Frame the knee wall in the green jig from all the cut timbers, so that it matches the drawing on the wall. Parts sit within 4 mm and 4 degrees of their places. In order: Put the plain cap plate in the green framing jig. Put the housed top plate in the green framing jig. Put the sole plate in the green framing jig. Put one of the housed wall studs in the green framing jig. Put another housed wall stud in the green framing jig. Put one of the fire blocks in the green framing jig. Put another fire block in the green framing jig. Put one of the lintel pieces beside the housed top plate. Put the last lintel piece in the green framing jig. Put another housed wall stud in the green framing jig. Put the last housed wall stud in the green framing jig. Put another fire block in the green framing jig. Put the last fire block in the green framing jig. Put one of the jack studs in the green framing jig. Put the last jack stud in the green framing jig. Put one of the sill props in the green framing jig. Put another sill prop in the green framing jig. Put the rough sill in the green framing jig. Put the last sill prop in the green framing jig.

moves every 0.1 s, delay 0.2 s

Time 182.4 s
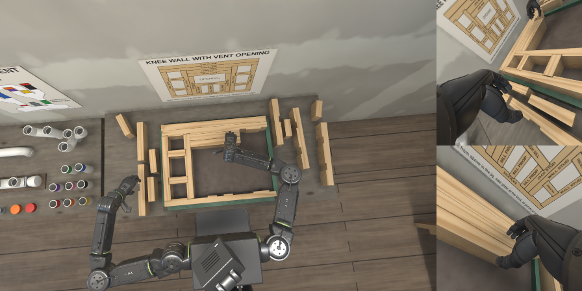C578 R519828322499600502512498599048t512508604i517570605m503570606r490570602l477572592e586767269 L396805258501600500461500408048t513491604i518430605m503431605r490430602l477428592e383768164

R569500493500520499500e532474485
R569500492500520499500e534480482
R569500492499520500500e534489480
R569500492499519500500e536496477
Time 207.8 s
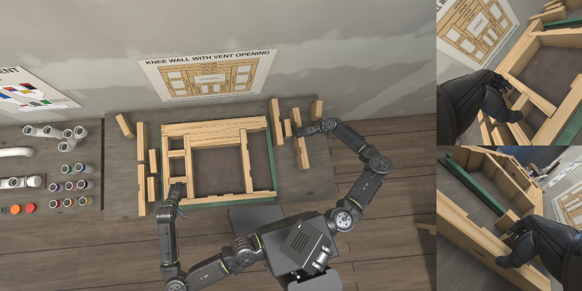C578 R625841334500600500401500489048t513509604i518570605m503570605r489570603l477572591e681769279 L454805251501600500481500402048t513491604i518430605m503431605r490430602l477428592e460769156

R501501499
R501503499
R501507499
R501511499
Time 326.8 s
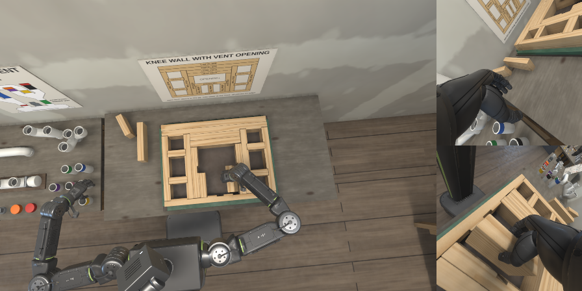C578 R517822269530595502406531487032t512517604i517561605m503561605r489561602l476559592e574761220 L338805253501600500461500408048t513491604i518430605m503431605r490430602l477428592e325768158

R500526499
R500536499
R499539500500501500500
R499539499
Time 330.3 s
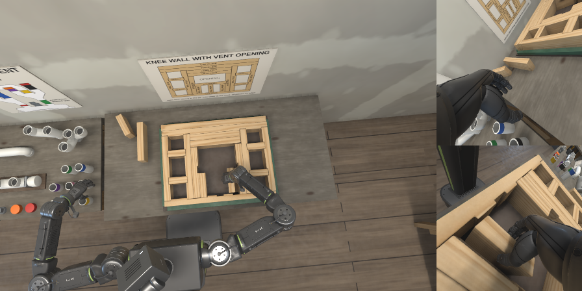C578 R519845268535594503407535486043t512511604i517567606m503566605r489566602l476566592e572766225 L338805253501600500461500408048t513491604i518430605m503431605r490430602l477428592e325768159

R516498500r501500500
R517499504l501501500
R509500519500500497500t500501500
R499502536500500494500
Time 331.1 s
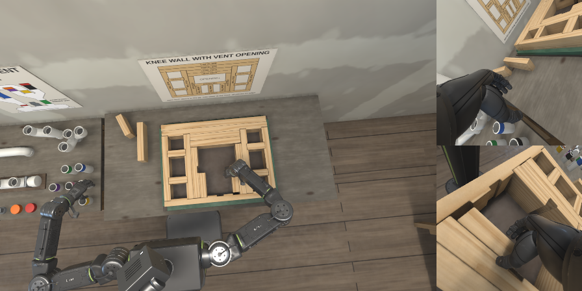C578 R522845281544590503411544485048t512509604i518569606m503570605r490570602l477572592e565766236 L338805253501600500461500408048t513491604i518430605m503431605r490430602l477428592e325768159

R503500520
R511500509
R516500503
R517500500
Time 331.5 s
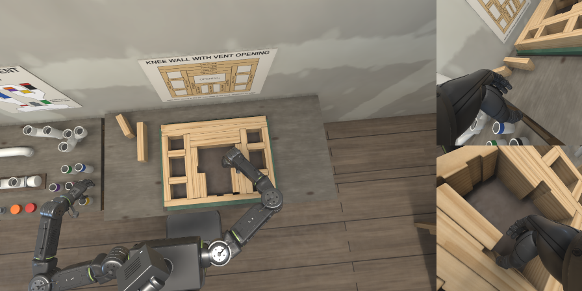C578 R521845293549587504414549486048t512509604i518569606m503570605r490570602l477572592e560766242 L338805253501600500461500408048t513491604i518430605m503431605r490430602l477428592e325769158

R513500496
R508499492
R504499490
R502499489
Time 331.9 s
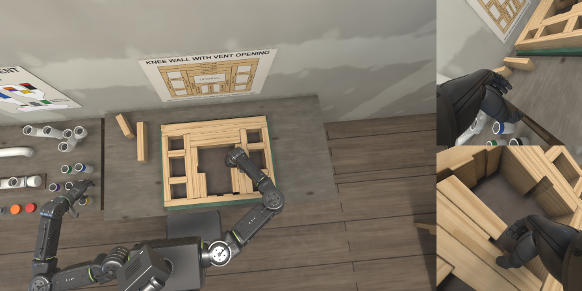C578 R526845293549587504414550486048t512509604i518569606m503570605r490570602l477572592e562766240 L338805253501600500461500408048t513491604i518430605m503431605r490430602l477428592e325769158

R502500488
R502500488
R502500491
hold
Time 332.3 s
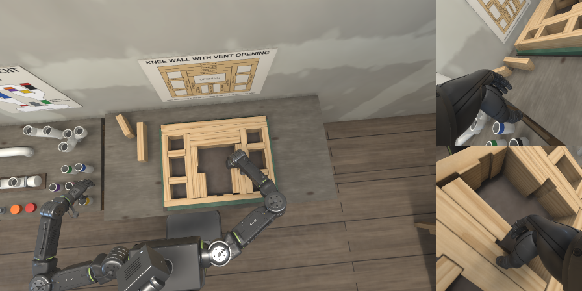C578 R527845290550587505414550486048t512509604i518569606m503570605r490570602l477572592e564766238 L338805253501600500461500408048t513491604i518430605m503431605r490430602l477428592e325769158

hold
Ri500501500
hold
hold
R501494500
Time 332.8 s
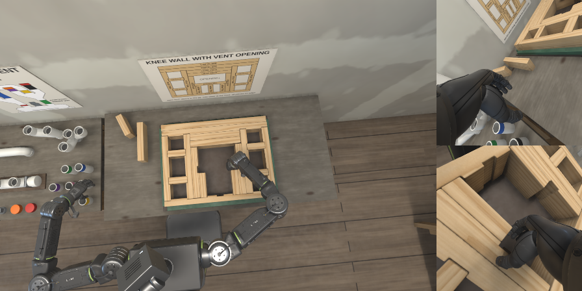C578 R528845288550587504414550486048t512509604i517570606m503570605r490570602l477572592e565766237 L338805253501600500461500408048t513491604i518430605m503431605r490430602l477428592e325769158

R501489502i500500499
R501484503499500504500
R501481503499500509500
R502480502499500515500
R503481500499500519500i500500501
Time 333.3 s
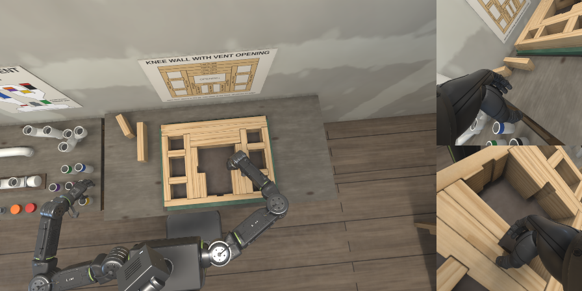C578 R528842288549587504414549486048t512509604i517570605m503570605r490570602l477572592e565765236 L338805253501600500461500408048t513491604i518430605m503431605r490430602l477428592e325769158

R504481500498500521500
R504482500498501522500
R504482500498501522500
R503484499499500521500
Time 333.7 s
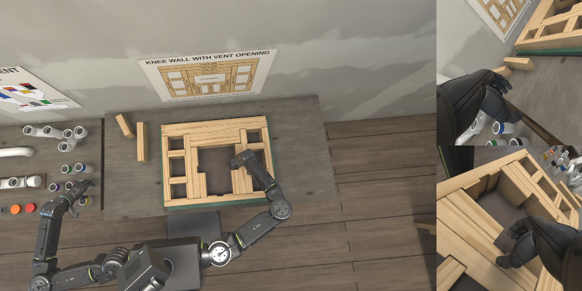C578 R528835289527596502405527485048t512509604i517570605m503570605r490570602l477572592e569765230 L338805253501600500461500408048t513491604i518430605m503431605r490430602l477428592e325769158

R503487499499500517500
R502491499499500512500
hold
hold
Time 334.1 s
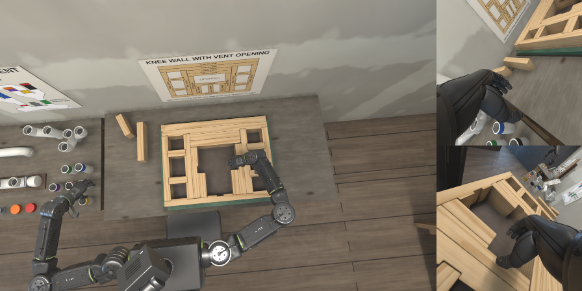C578 R528830289504600500401504485048t512509604i517570606m503570605r490570602l477572592e571766227 L338805253501600500461500408048t513491604i518430605m503431605r490430602l477428592e325768158

hold
hold
B502502504
B507507515
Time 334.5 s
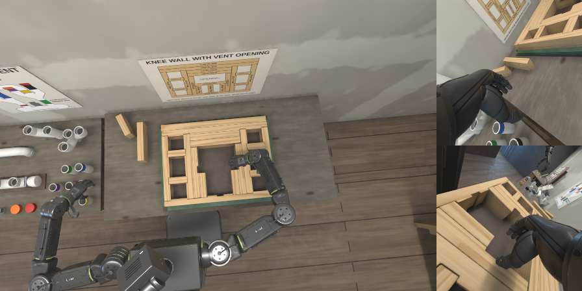C578 R528829289500600500401500486048t512509604i517570606m503570605r490570602l477572592e571766227 L338805253501600500461500408048t513491604i518430605m503431605r490430602l477428592e325768158

R499499500 B514514531
B521521546
B526527557
B529531564
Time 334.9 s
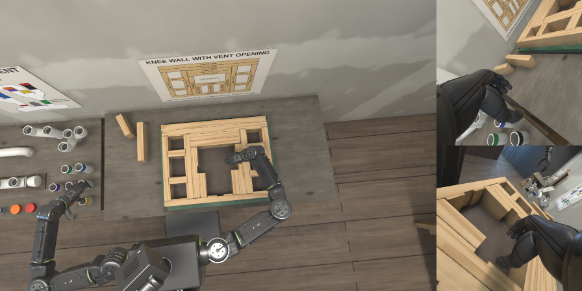C578 R516829297500600500402500479048t512509604i517570606m503570605r490570602l477572592e559766242 L329804248500600500467500405048t513491604i518430605m503431605r490430602l477428592e320768153

B531533568
B530532567
B527529561
R502499498 B523525552
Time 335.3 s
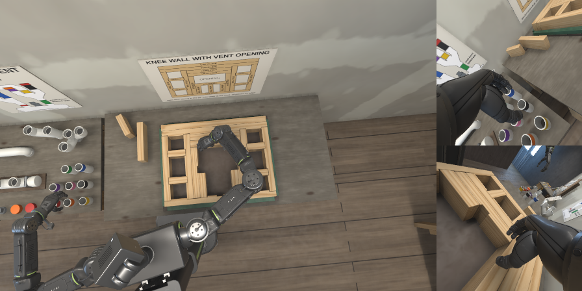C578 R473829319500600500408500460048t512509604i517570606m503570605r490570602l477572592e526766273 L299805234501600500487500401048t513491604i518430605m503431605r490430602l477428592e310769137

B518518539
B511511524
hold
hold
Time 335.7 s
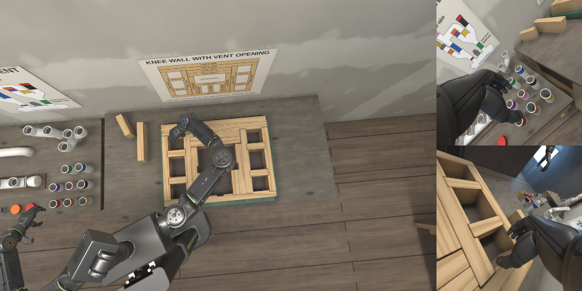C578 R440829327501600500415501447048t512509604i517570606m503570605r490570602l477572592e503766288 L280805219501600500501500400048t513491604i518430605m503431605r490430602l477428592e306769126

hold
hold
hold
hold
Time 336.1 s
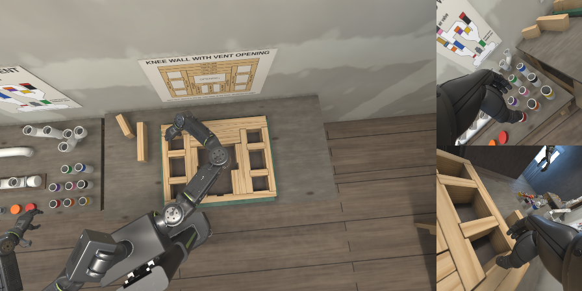C578 R440829328500600500415500447048t512509604i517570606m503570605r490570602l477572592e503766288 L280804218500600500502500400048t513491604i518430605m503431605r490430602l477428592e306769126

hold
hold
hold
hold
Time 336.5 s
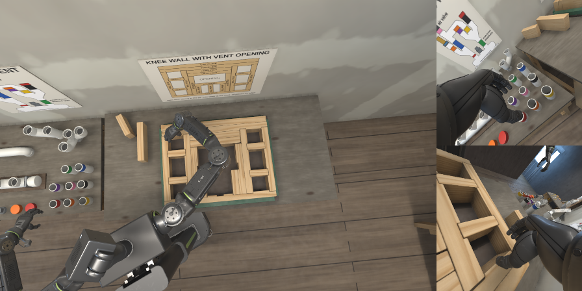C578 R439829328500600500415500447048t512509604i517570606m503570605r490570602l477572592e503766288 L280805218501600500502500400048t513491604i518430605m503431605r490430602l477428592e306769126

hold
R493500499500502500500
R483499499500504500500
R466499498500508500500
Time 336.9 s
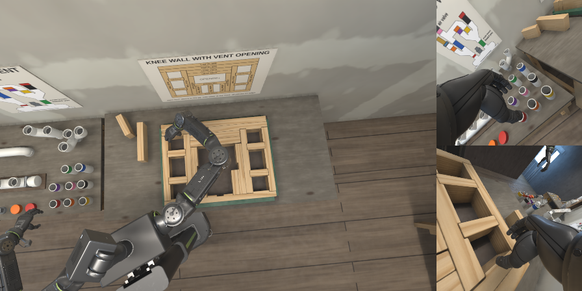C578 R439829328500600500415500447048t512509604i517570606m503570605r490570602l477572592e503766289 L280805218501600500502500400048t513491604i518430605m503431605r490430602l477428592e306768126

R451499498500511500500
R441500499500514500500
R436500499501515501500e469499519
R433499498501516501500
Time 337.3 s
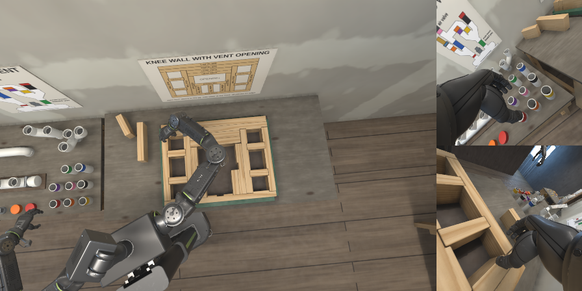C578 R427829328501600499410501456048t512509604i517570606m503570605r490570602l477572592e497767293 L280805218501600500502500400048t513491604i518430605m503431605r490430602l477428592e306768126

R432499497501516501500
R433498496501516501500
R436499496501516501500
R445504496500514501500
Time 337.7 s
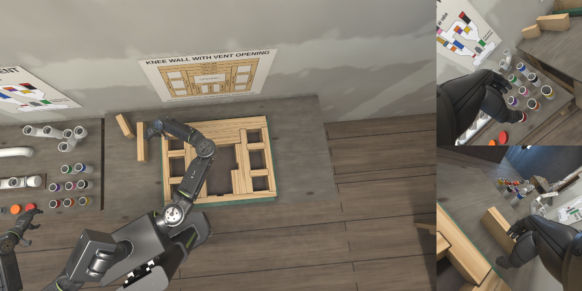C578 R406829327501600500404501471048t512509604i517570606m503570605r490570602l477572592e487766298 L280805218501600500502500400048t513491604i518430605m503431605r490430602l477428592e306769126

R457512497500511501500
R473523498e475506505
R487530499501503501500
R496528500
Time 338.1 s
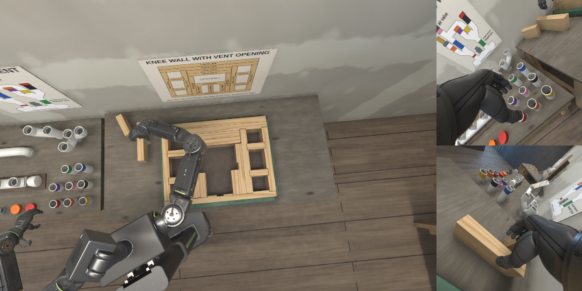C578 R385832326501600499401501489048t512509604i517570606m503570605r490570602l477572592e471767303 L279805218501600500502500400048t513491604i518430605m503431605r490430602l477428592e306769126

R501522500
R501512500
hold
hold
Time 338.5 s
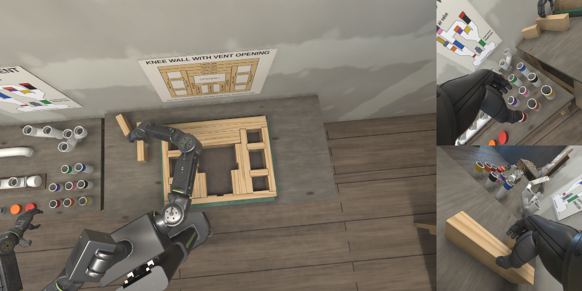C578 R383840326501600499401500490048t512509604i517570606m503570605r490570602l477572592e469770303 L280805218501600500502500400048t513491604i518430605m503431605r490430602l477428592e306769126

hold
R502502500
R502505500
R502511501
R502515502
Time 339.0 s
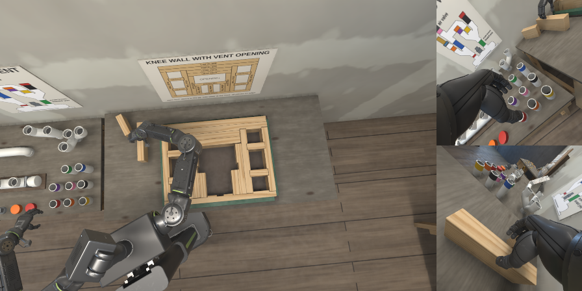C578 R383842326500600500401500490048t512509604i517570606m503570605r490570602l477572592e469771303 L280805218501600500502500400048t513491604i518430605m503431605r490430602l477428592e306769126

R502520501
R501521500
R501518499
R501513499
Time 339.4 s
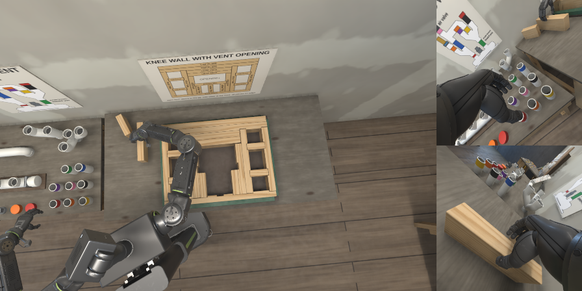C578 R383848327500600500401500490048t512509604i517570606m503570605r490570602l477572592e467775303 L280805218501600500502500400048t513491604i518430605m503431605r490430602l477428592e306769126

R502507500
hold
hold
R501500499
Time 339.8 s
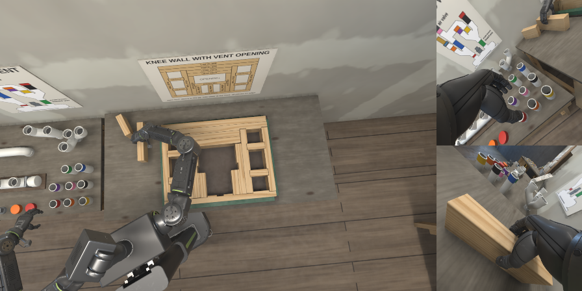C578 R383852327500600500400500490048t512509604i517570606m503570605r490570602l477572592e466778302 L280805218501600500502500400048t513491604i518430605m503431605r490430602l477428592e306769126

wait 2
Rt500505500i500496500m500495500r500495500l500496500
hold
R501499500t500505500i500495500m500495500r500495500l499496500
Rt500504500i500495500m500495500r500495500l499496500
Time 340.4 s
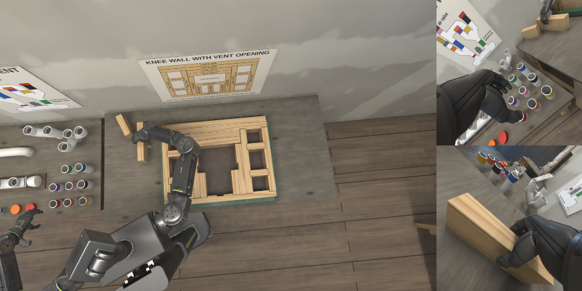C578 R383852327500600500401500490042t512512604i517567606m503566605r490566602l477569592e466778302 L280805218501600500502500400048t513491604i518430605m503431605r490430602l477428592e306769126

Rt500504500i500494500m500495500r500495500l500496500
Rt500504500i500494500m501500500r500495500l500496500
Rt501507499i500496499m500498499r500499500l500494500
Rt502522494i500490497m500494498r500497499
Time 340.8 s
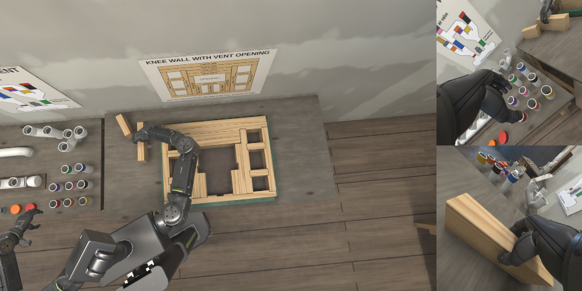C578 R383852327500600500401500490035t512514605i517562606m503563606r490562602l477564592e466778302 L279805218501600500502500400048t513491604i518430605m503431605r490430602l477428592e306769126

Rt503535488i500483495m500490497r500495499
Rt504537485i500481494m500490497
Rt504537485i499479494m501488497
Rr500494499
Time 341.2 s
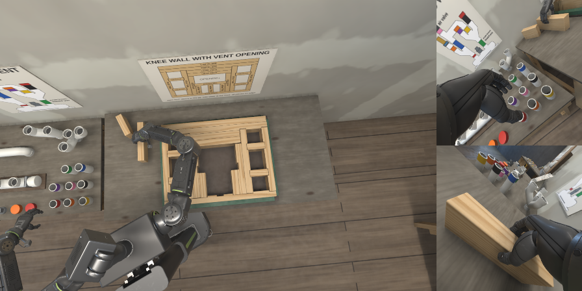C578 R383852327500600500401500490032t513517604i518561605m503562605r490562602l477561592e466778302 L280805218501600500502500400048t513491604i518430605m503431605r490430602l477428592e306769126

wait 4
R502497500
R502493500500499500500
R501484500500497501500
R500473499500496501500e503487502
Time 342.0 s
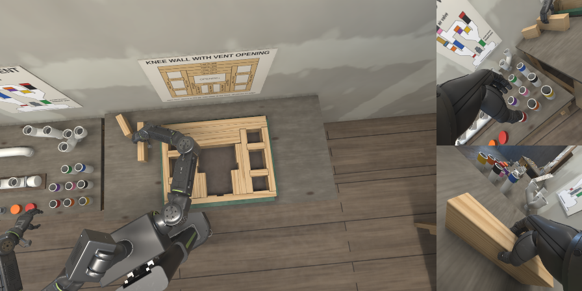C578 R383852327501600500401501490032t514517604i517562605m504561605r489561602l477561592e467777302 L280805218501600500502500400048t513491604i518430605m503431605r490430602l477428592e306769126

R500460499500496500500t501537484r501495499l501498500e504480503
R500448499e507473503
R501443499500499500500e509473502
R501443499t500537484i500478493e509474501
